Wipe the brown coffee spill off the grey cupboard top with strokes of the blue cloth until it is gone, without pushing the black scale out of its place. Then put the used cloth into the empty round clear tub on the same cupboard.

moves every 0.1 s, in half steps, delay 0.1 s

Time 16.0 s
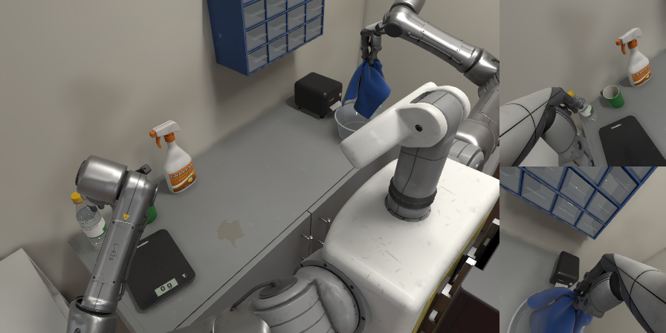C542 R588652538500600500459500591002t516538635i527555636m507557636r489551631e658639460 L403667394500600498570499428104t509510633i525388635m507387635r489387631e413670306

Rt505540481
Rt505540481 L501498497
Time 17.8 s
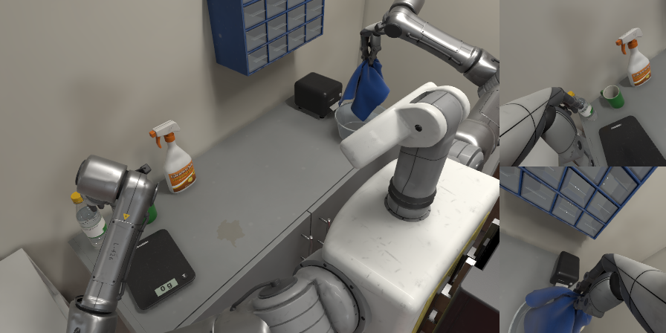C542 R588652538500600500459500591002t516538635i527555636m507557636r489551631e658639460 L403667395500600498570499428104t509510633i525388635m507387635r489387631e413670306

Rt505540481
Rt505540481
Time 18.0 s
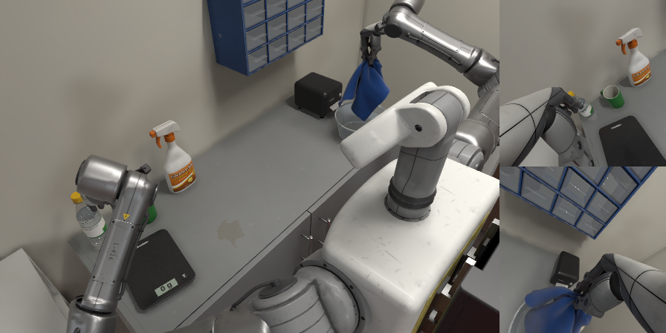C542 R588652538500600500459500591002t516538635i527555636m507557636r489551631e658639460 L403666395500600498570499428104t509510633i525388635m507387635r489387631e413670306

Rt505540481
Rt505540481
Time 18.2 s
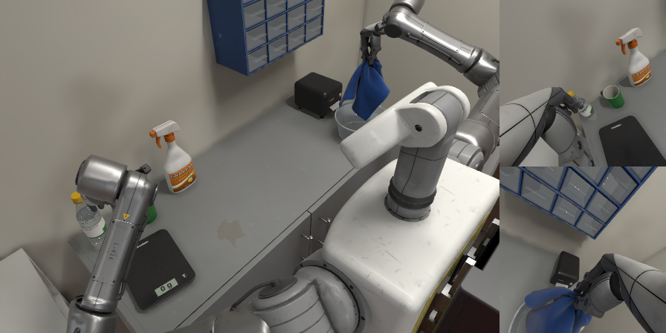C542 R588652538500600500459500591002t516538635i527555636m507557636r489551631e658639460 L403666395500600498570499428104t509510633i525388635m507387635r489387631e413670306

Rt505540481
Rt505540481
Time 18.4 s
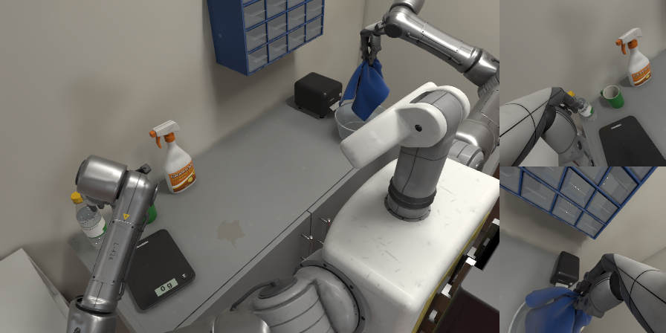C542 R588652538500600500459500591002t516538635i527555636m507557636r489551631e658639460 L403666395500600498570499428104t509510633i525388635m507387635r489387631e413670306

Rt505540481
Rt505540481
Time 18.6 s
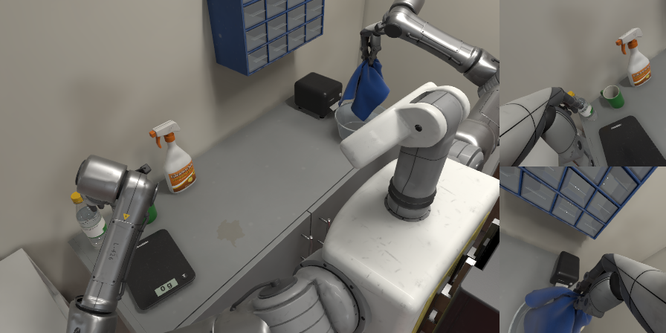C542 R588652538500600500459500591002t516538635i527555636m507557636r489551631e658639460 L403666395500600498570499428104t509510633i525388635m507387635r489387631e413670306

Rt505540481
Rt505540481
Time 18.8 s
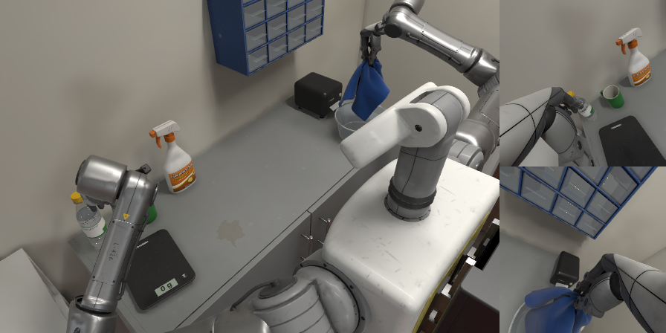C542 R588652538500600500459500591002t516538635i527555636m507557636r489551631e658639460 L403666395500600498570499428104t509510633i525388635m507387635r489387631e413670306

Rt505540481
Rt505540481
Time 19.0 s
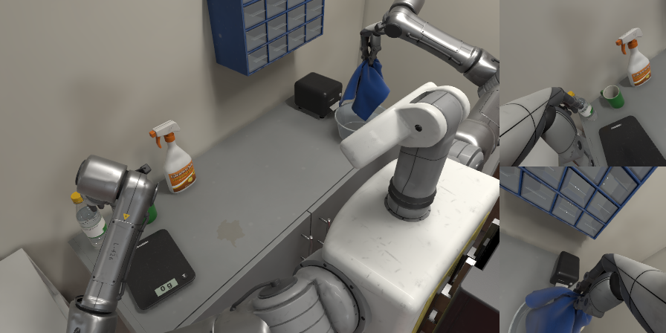C542 R588652538500600500459500591002t516538635i527555636m507557636r489551631e658639460 L403666395500600498570499428104t509510633i525388635m507387635r489387631e413670306

Rt505540481
Rt505540481
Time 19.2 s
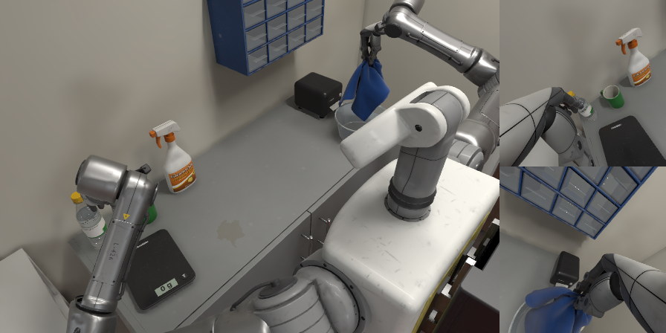C542 R588652538500600500459500591002t516538635i527555636m507557636r489551631e658639460 L403666395500600498570499428104t509510633i525388635m507387635r489387631e413670306

Rt505540481
Rt505540481
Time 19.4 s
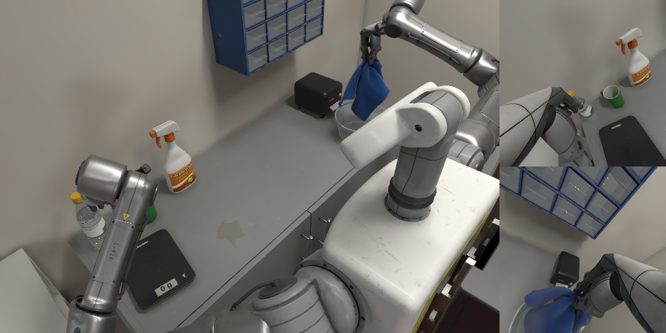C542 R588652538500600500459500591002t516538635i527555636m507557636r489551631e658639460 L403666395500600498570499428104t509510633i525388635m507387635r489387631e413670306

Rt505540481
Rt505540481
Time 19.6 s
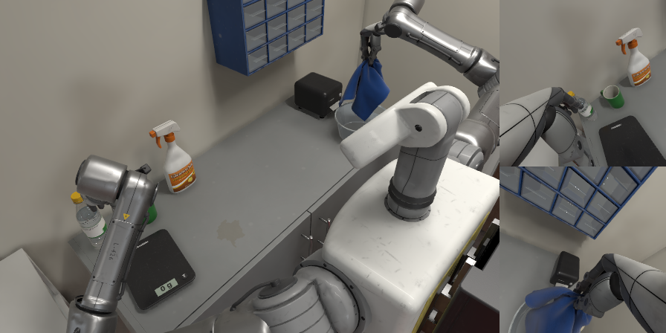C542 R588652538500600500459500591002t516538635i527555636m507557636r489551631e658639460 L403666395500600498570499428104t509510633i525388635m507387635r489387631e413670306

Rt505540481
R498502496t505540481
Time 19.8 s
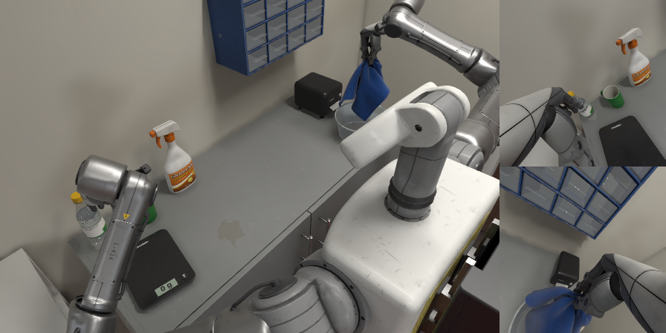C542 R588652538500600500459500591002t516538635i527555636m507557636r489551631e658639460 L403667395500600498570499428104t509510633i525388635m507387635r489387631e413670306

R496520497t505540481
R495544498t505540481
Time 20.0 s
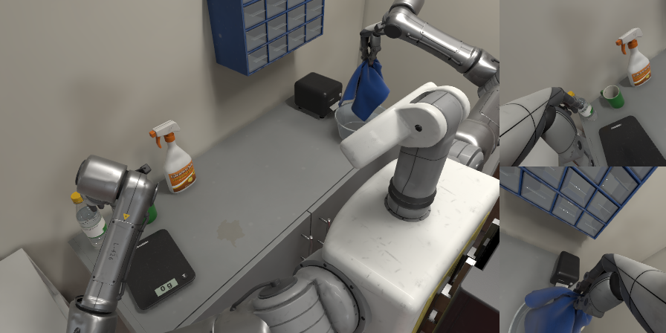C542 R587654538500600500459500591002t516538635i527555636m507557636r489551631e658640460 L403666395500600498570499428104t509510633i525388635m507387635r489387631e413669306

R495566498t505540481
R495580498t505540481
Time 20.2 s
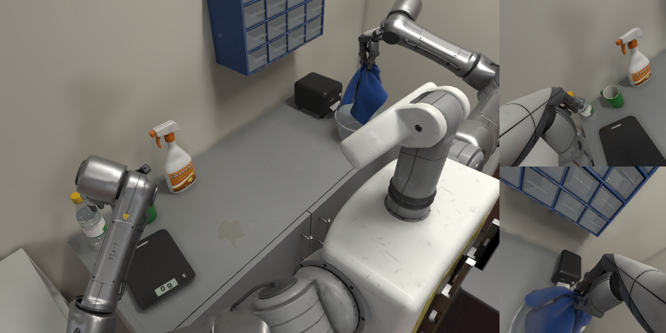C542 R587660538500600500459500591002t516538635i527555636m507557636r489551631e658644459 L403667395500600498570499428104t509510633i525388635m507387635r489387631e413670306

R496586497t505540481
R500588496t505540481
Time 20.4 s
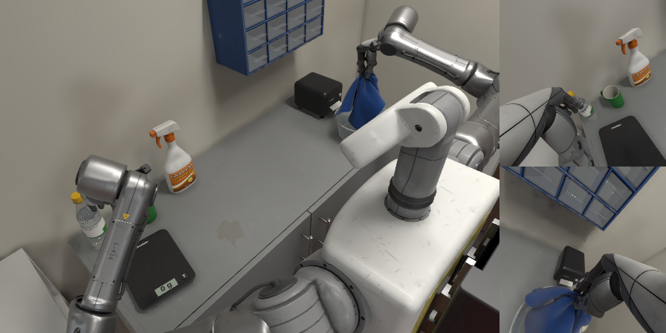C542 R586669538500600500459500591002t516538635i527555636m507557636r489551631e659649458 L403666395500600498570499428104t509510633i525388635m507387635r489387631e413670306

R506590495t505540481
R507590492t505540481
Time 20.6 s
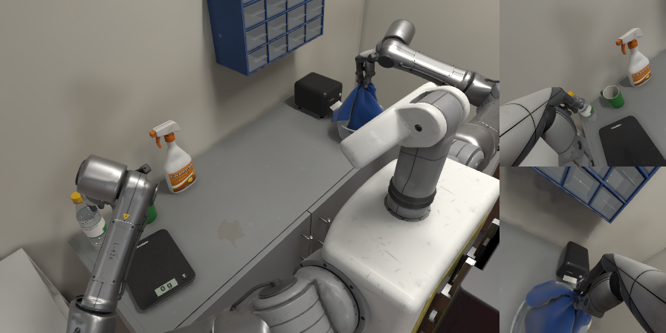C542 R587679538500600500459500591002t516538635i527555636m507557636r489551631e660654456 L403666395500600498570499428104t509510633i525388635m507387635r489387631e413669306

R506592490t505540481
R505594491t505540481
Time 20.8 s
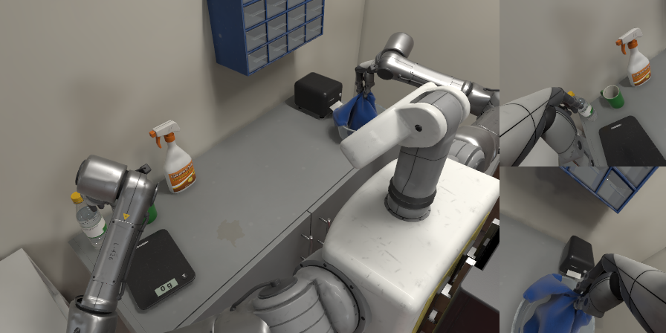C542 R588689537500600500459500591002t516538635i527555636m507557636r489551631e660660453 L403666395500600498570499428104t509510633i525388635m507387635r489387631e413670306

R504592494t505540481
R502588495t505540481
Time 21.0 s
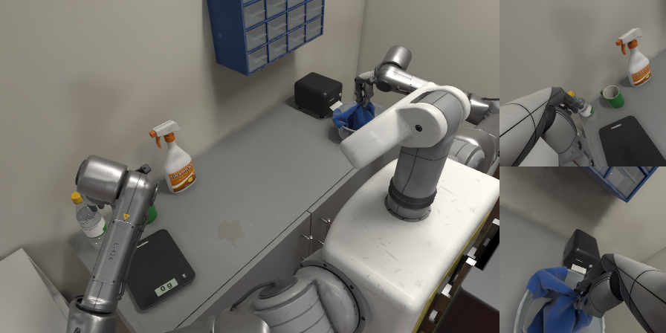C542 R588699537500600500459500591002t516538635i527555636m507557636r489551631e660665451 L403666395500600498570499428104t509510633i525388635m507387635r489387631e413669306

R502578495t505540481
R502566495t505540481
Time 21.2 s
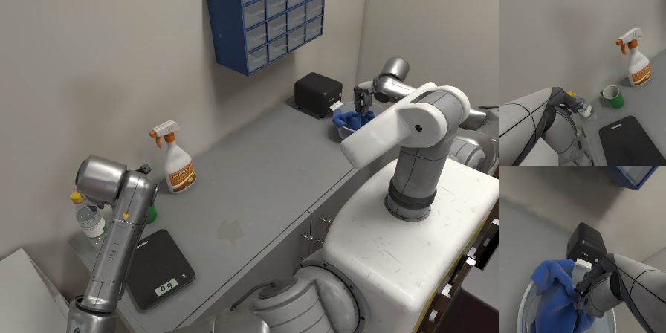C542 R588708537500600500459500591002t516538635i527555636m507557636r489551631e660670450 L403667395500600498570499428104t509510633i525388635m507387635r489387631e413670306

R500550496t505540481
R500534496t505540481
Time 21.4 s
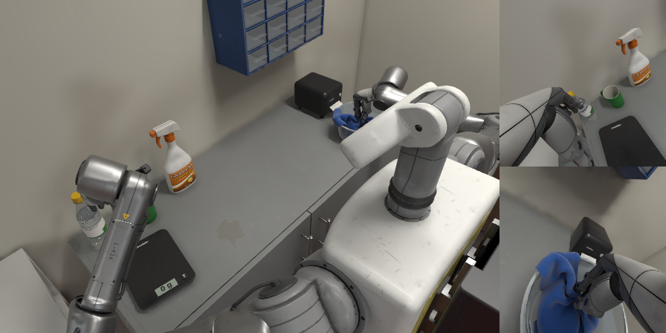C542 R588713537500600500459500591002t516538635i527555636m507557636r489551631e659673448 L403666395500600498570499428104t509510633i525388635m507387635r489387631e413670306

R501516497t505540481
Rt505540481
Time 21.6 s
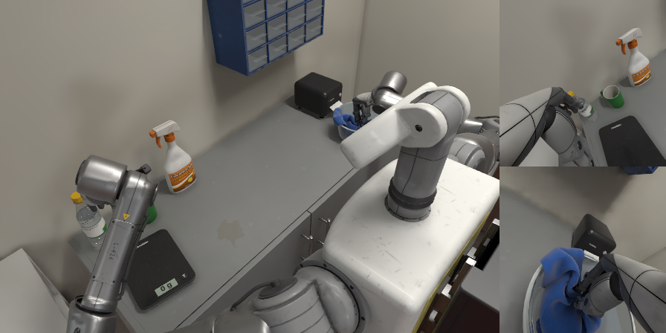C542 R588716537500600500459500591002t516538635i527555636m507557636r489551631e659675448 L403666395500600498570499428104t509510633i525388635m507387635r489387631e413670306

Rt505540481
Rt505540481
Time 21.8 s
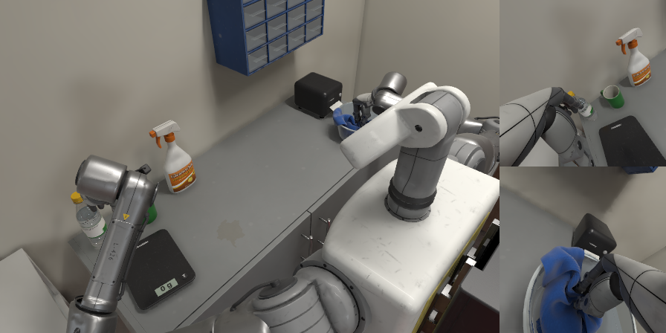C542 R588716537500600500459500591002t516538635i527555636m507557636r489551631e659675448 L403667395500600498570499428104t509510633i525388635m507387635r489387631e413670306

Rt505540481
Rt505540481
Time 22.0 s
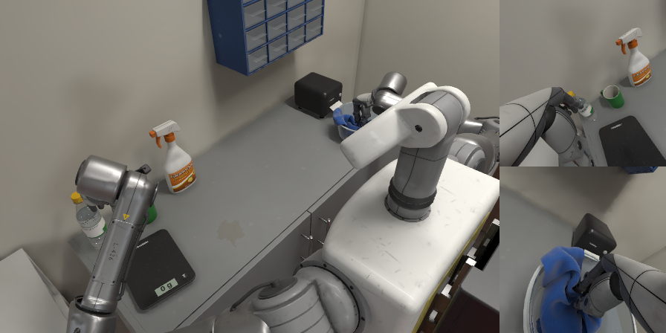C542 R588716537500600500459500591002t516538635i527555636m507557636r489551631e659675448 L403667395500600498570499428104t509510633i525388635m507387635r489387631e413670306

Rt505540481
Rt505540481
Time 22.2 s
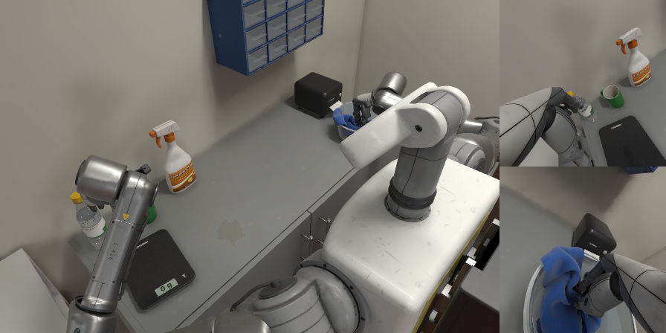C542 R588716537500600500459500591002t516538635i527555636m507557636r489551631e659675448 L403667395500600498570499428104t509510633i525388635m507387635r489387631e413670306

Rt505540481
Rt505540481
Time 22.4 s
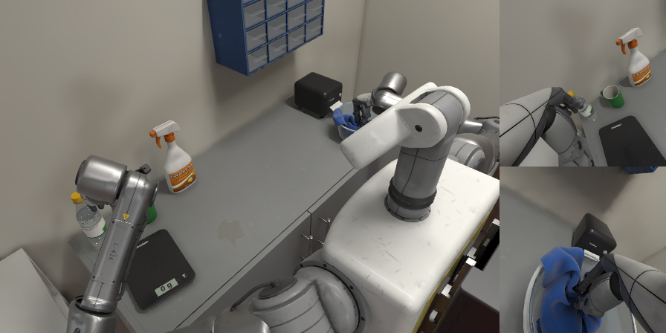C542 R588716536500600500459500591002t516538635i527555636m507557636r489551631e659675448 L403667395500600498570499428104t509510633i525388635m507387635r489387631e413670306

R502492499t505540481
R509472500t505540481
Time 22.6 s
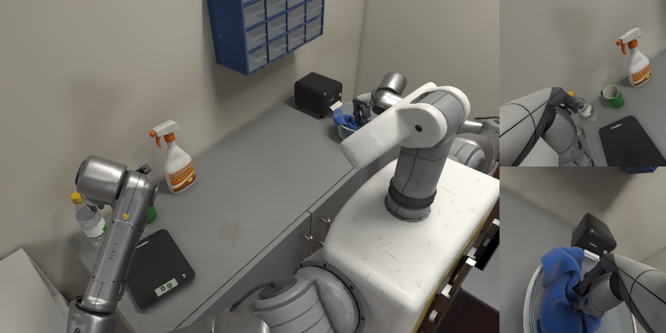C542 R588715537500600500459500591002t516538635i527555636m507557636r489551631e659674448 L403667395500600498570499428104t509510633i525388635m507387635r489387631e413670306

R519448502t505540481e514460507
R526426503t505540481e517450508
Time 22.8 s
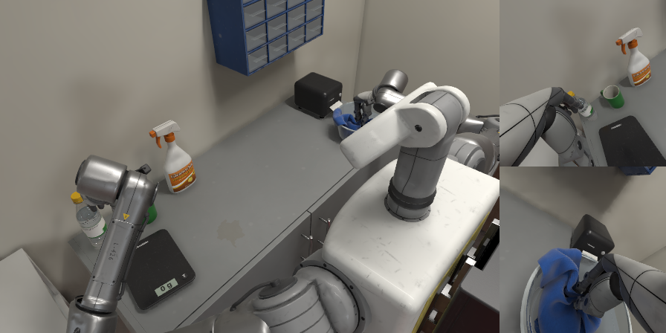C542 R590711537500600500459500591002t516538635i527555636m507557636r489551631e661671448 L403667395500600498570499428104t509510633i525388635m507387635r489387631e413670306

R529416502t505540481
R525410501t505540481
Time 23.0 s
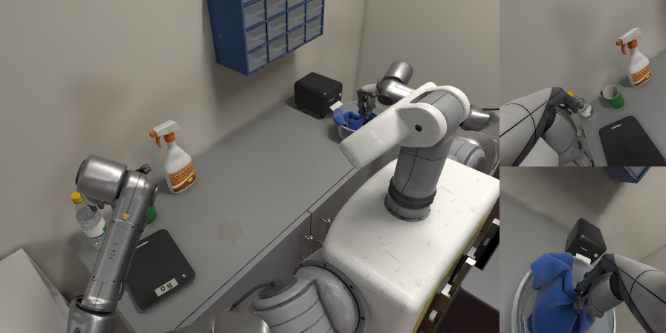C542 R593702538500600500459500591002t516538635i527555636m507557636r489551631e663666448 L403666395500600498570499428104t509510633i525388635m507387635r489387631e413670306

R521408501500500500500t505540481
R515406499t505540481
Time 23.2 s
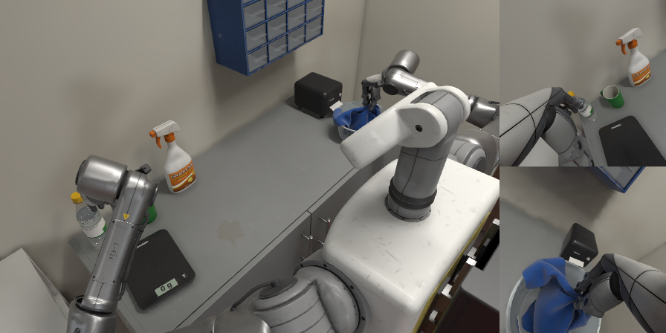C542 R595693538499600500459499591002t516538635i527555636m507557636r489551631e664661449 L403666395500600498570499428104t509510633i525388635m507387635r489387631e413670306

R508412498t505540481
R496420500t505540481
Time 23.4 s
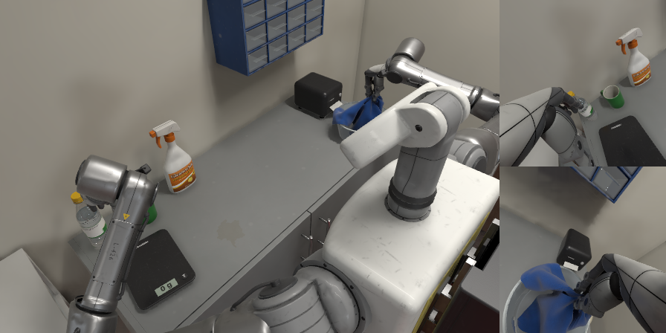C542 R596684538499600500459499591002t516538635i527555636m507557636r489551631e664657450 L403666395500600498570499428104t509510633i525388635m507387635r489387631e413670306

R480444500t505540481
R463500502t505540481
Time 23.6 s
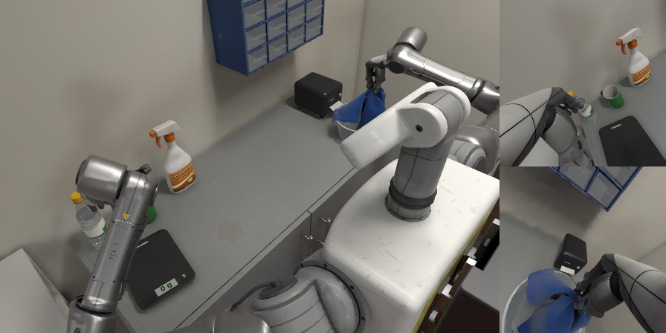C542 R595679538499600500459499591002t516538635i527555636m507557636r489551631e664655451 L403666395500600498570499428104t509510633i525388635m507387635r489387631e413670306

R459550502t505540481
R472578502t505540481
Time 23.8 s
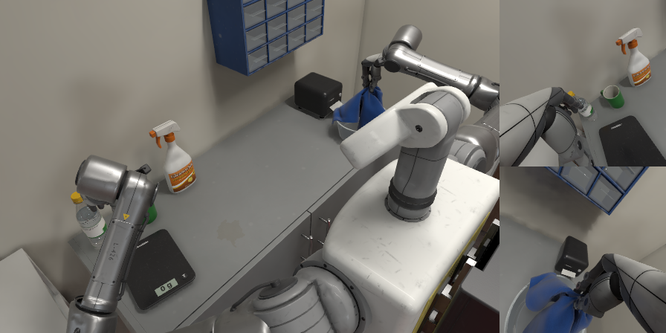C542 R590683539500600500459500591002t516538635i527555636m507557636r489551631e662654454 L403667395500600498570499428104t509510633i525388635m507387635r489387631e413670306

R488584499t505540481
R497588495t505540481
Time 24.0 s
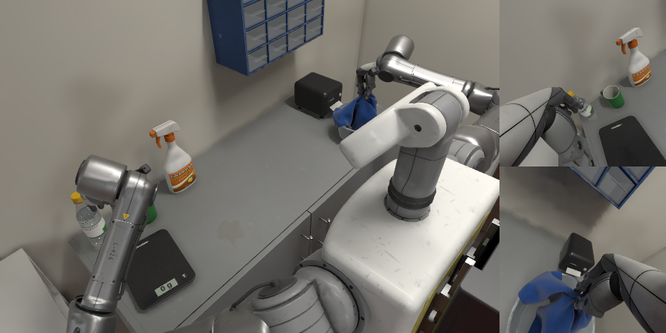C542 R589691539500600500459500591002t516538635i527555636m507557636r489551631e661658453 L403667395500600498570499428104t509510633i525388635m507387635r489387631e413669306

R500590491t505540481
R501588493t505540481
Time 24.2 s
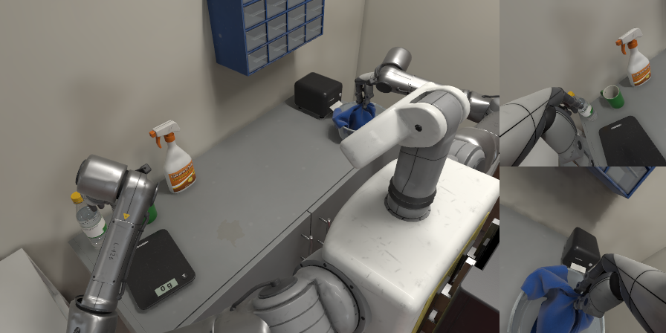C542 R589701539500600500459500591002t516538635i527555636m507557636r489551631e661663452 L403666395500600498570499428104t509510633i525388635m507387635r489387631e413669306

R499580494t505540481
R500562496t505540481
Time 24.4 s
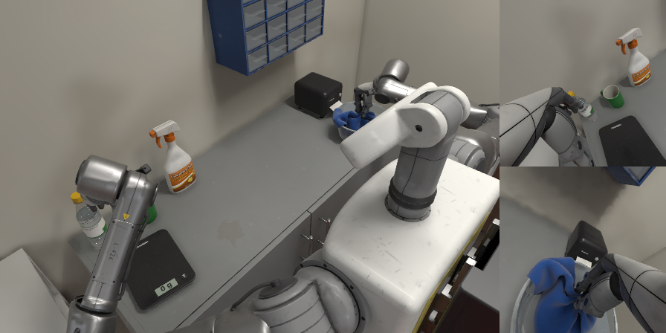C542 R589710538500600500459500591002t516538635i527555636m507557636r489551631e660668450 L403666395500600498570499428104t509510633i525388635m507387635r489387631e413669306

R502542495t505540481
R502520495t505540481
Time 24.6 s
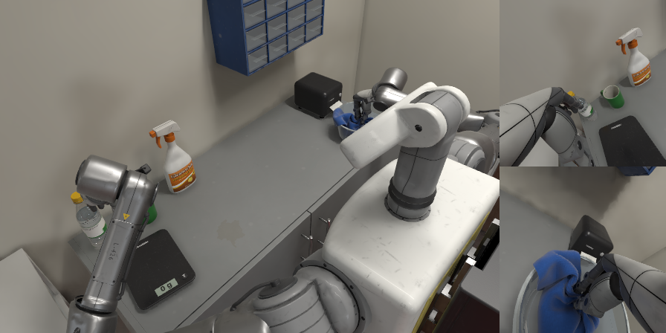C542 R589715538500600500459500591002t516538635i527555636m507557636r489551631e660671449 L403667395500600498570499428104t509510633i525388635m507387635r489387631e413669306

Rt505540481
Rt505540481
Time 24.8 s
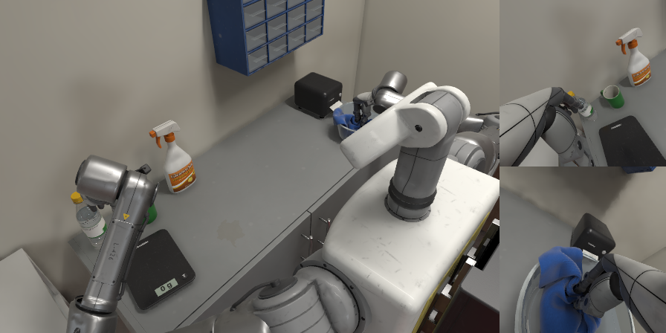C542 R589715538500600500459500591002t516538635i527555636m507557636r489551631e660672449 L403666394500600498570499428104t509510633i525388635m507387635r489387631e413669306

Rt505540481
Rt505540481
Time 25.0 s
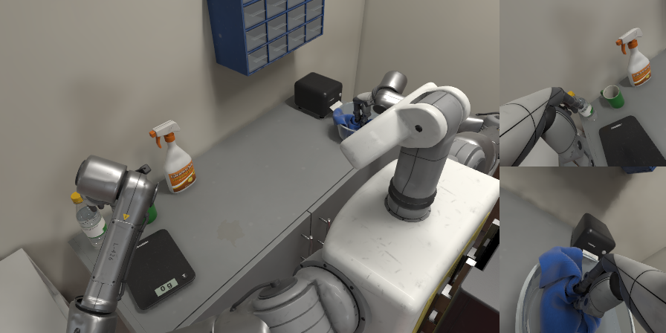C542 R589715538500600500459500591002t516538635i527555636m507557636r489551631e660672449 L403667395500600498570499428104t509510633i525388635m507387635r489387631e413670306

Rt505540481
Rt505540481
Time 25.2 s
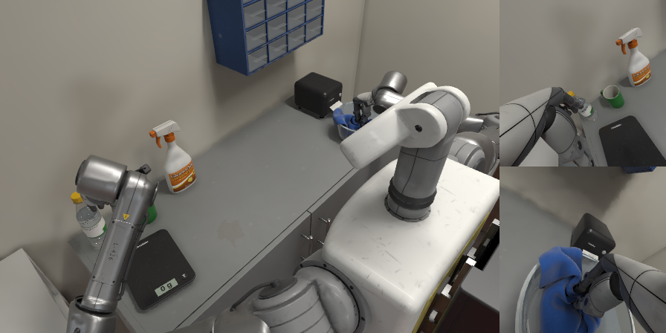C542 R589715538500600500459500591002t516538635i527555636m507557636r489551631e660672449 L403667395500600498570499428104t509510633i525388635m507387635r489387631e413670306

Rt505540481
Rt505540481
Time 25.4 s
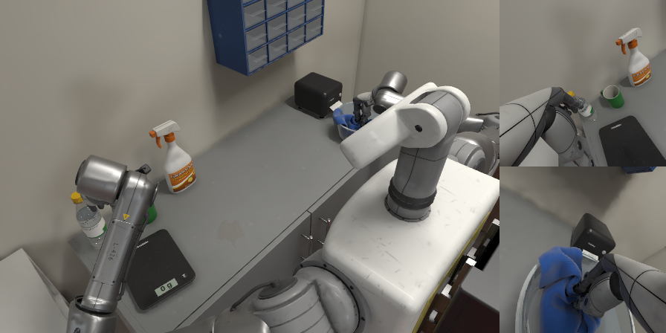C542 R589715538500600500459500591002t516538635i527555636m507557636r489551631e660672449 L403667395500600498570499428104t509510633i525388635m507387635r489387631e413670306

R501496497t505540481
R509480496t505540481
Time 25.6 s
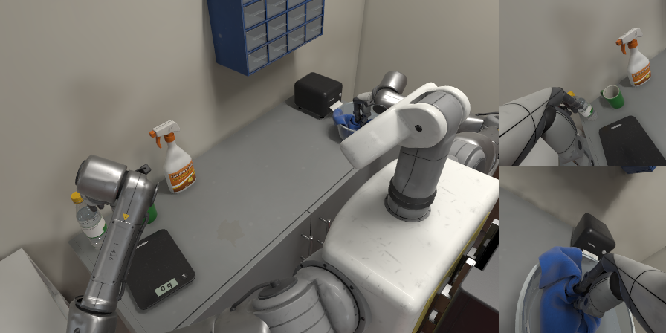C542 R589715538500600500459500591002t516538635i527555636m507557636r489551631e660671449 L403667395500600498570499428104t509510633i525388635m507387635r489387631e413670306

R517460494t505540481
R525438493t505540481e522452499
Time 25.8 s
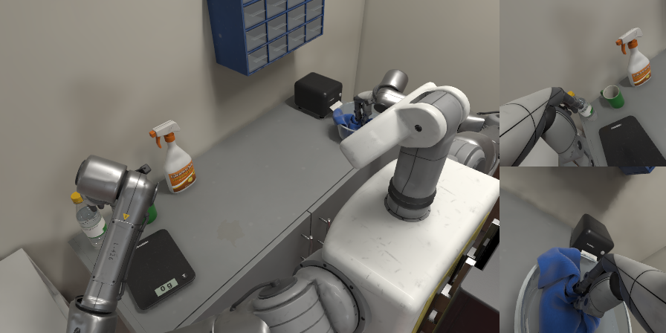C542 R590712538500600500459500591002t516538635i527555636m507557636r489551631e661669448 L403667395500600498570499428104t509510633i525388635m507387635r489387631e413670306

R529422491t505540481e523446498
R529412491t505540481
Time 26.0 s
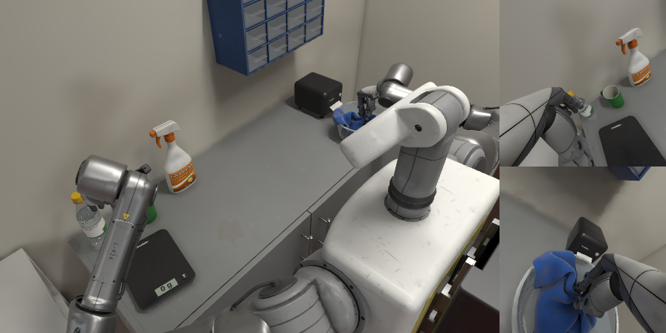C542 R593704537500600500459499591002t516538635i527555636m507557636r489551631e664663448 L403666395500600498570499428104t509510633i525388635m507387635r489387631e413670306

R523408493t505540481
R519404498t505540481
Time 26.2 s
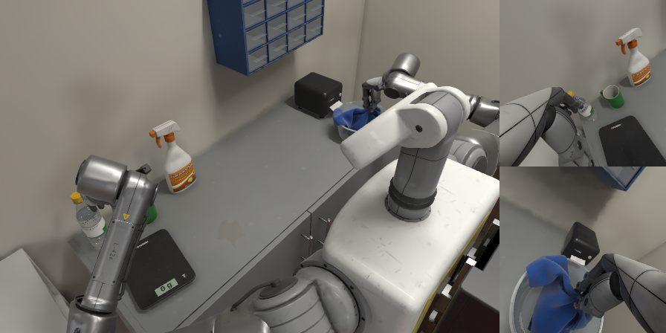C542 R596695536499600501459499591002t516538635i527555636m507557636r489551631e666659447 L403666394500600498570499428104t509510633i525388635m507387635r489387631e413670306

R514400498t505540481
R510400498t505540481
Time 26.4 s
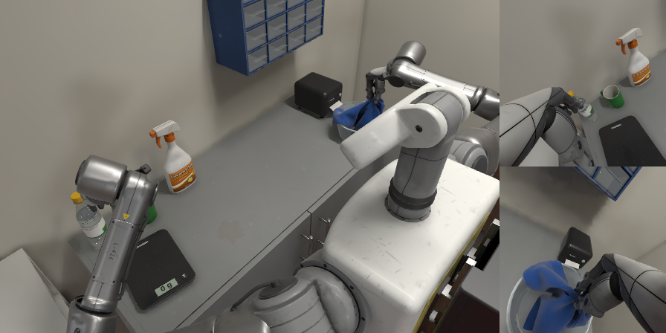C542 R598685537499600501459499591002t516538635i527555636m507557636r489551631e667654448 L403667395500600498570499428104t509510633i525388635m507387635r489387631e413670306

R505402497t505540481
R504410498t505540481
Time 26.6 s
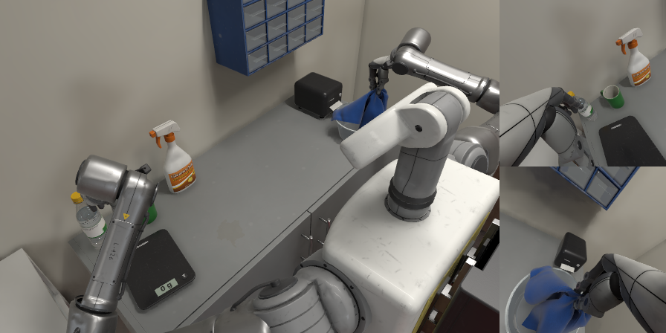C542 R598676537499600500459499591002t516538635i527555636m507557636r489551631e666650449 L403666395500600498570499428104t509510633i525388635m507387635r489387631e413670306

R501420497t505540481
R501436497t505540481
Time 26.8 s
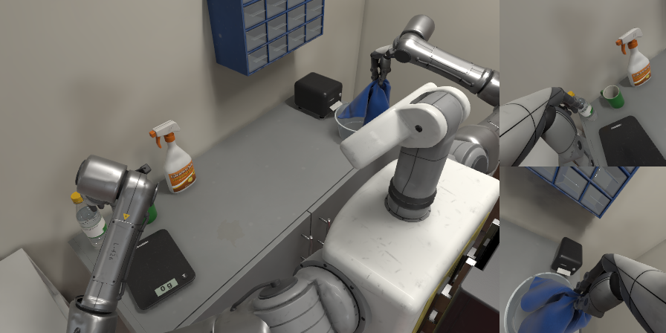C542 R598667537499600500459499591002t516538635i527555636m507557636r489551631e666647450 L403667395500600498570499428104t509510633i525388635m507387635r489387631e413670306

R502452499t505540481
R504474498t505540481
